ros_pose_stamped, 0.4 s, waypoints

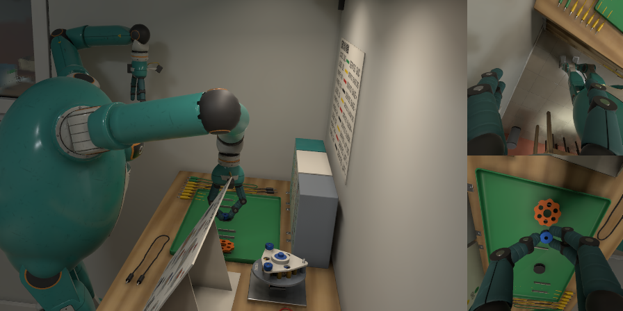R 394 -203 105, 0 -1 -100, -98 20 0, 12, tips 0 -15 145, 12 14 146, -12 13 146. L 253 375 298, 0 0 -100, 0 -100 0, 126, tips 0 75 145, 12 -74 147, -12 -74 147. Base. Camera -59 -1386 691, 35 88 -31, 94 -34 7
right_pose: {position: {x: 0.3940, y: -0.2030, z: 0.1052}, orientation: {x: 0.633, y: -0.774, z: 0.006, w: 0.003}}
right_gripper: {position: 0.0118}
right_thumb: {thumb_x: 0.0000, thumb_y: -0.0153, thumb_z: 0.1450}
right_index: {index_x: 0.0115, index_y: 0.0142, index_z: 0.1464}
right_middle: {middle_x: -0.0115, middle_y: 0.0129, middle_z: 0.1456}
left_pose: {position: {x: 0.2527, y: 0.3755, z: 0.2984}, orientation: {x: -1.000, y: 0.000, z: -0.001, w: 0.002}}
left_gripper: {position: 0.1261}
left_thumb: {thumb_x: 0.0000, thumb_y: 0.0751, thumb_z: 0.1454}
left_index: {index_x: 0.0115, index_y: -0.0740, index_z: 0.1466}
left_middle: {middle_x: -0.0115, middle_y: -0.0740, middle_z: 0.1466}
base: {forward: 0.0000, left: 0.0000, turn_left: 0.000}

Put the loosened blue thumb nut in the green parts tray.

right_pose: {position: {x: 0.3567, y: -0.1124, z: 0.0607}, orientation: {x: 0.529, y: -0.849, z: 0.006, w: 0.002}}
right_gripper: {position: 0.0000}
right_thumb: {thumb_x: 0.0000, thumb_y: -0.0054, thumb_z: 0.1412}
right_index: {index_x: 0.0115, index_y: 0.0056, index_z: 0.1434}
right_middle: {middle_x: -0.0115, middle_y: 0.0063, middle_z: 0.1431}
left_pose: {position: {x: 0.2526, y: 0.3756, z: 0.2986}, orientation: {x: -1.000, y: 0.000, z: -0.001, w: 0.001}}
base: {forward: -0.0002, left: 0.0001, turn_left: 0.000}
